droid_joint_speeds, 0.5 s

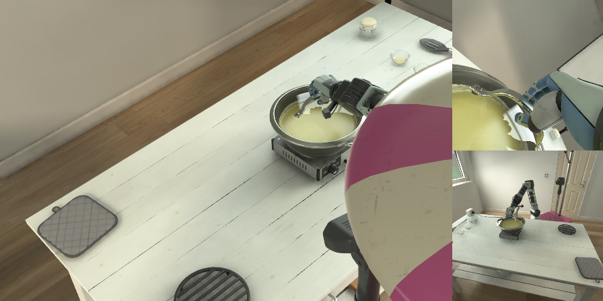R joints 3 13 40 95 -41 12 29, 870 306 219, 43 19 -88, 71 54 46, 17, tips 13 25 103, 18 55 105, 3 53 104, -11 56 101, -25 51 91. Camera -684 352 1486, 72 11 -69, 7 -99 -8

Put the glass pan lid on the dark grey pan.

[0.00, 0.00, 0.00, 0.00, 0.00, 0.00, 0.00, 0.53, -0.001, -0.004, 0.003, 0.000, 0.007, 0.002, 0.000, 0.012, 0.003, 0.000, 0.009, 0.002, 0.004, 0.016, 0.000]
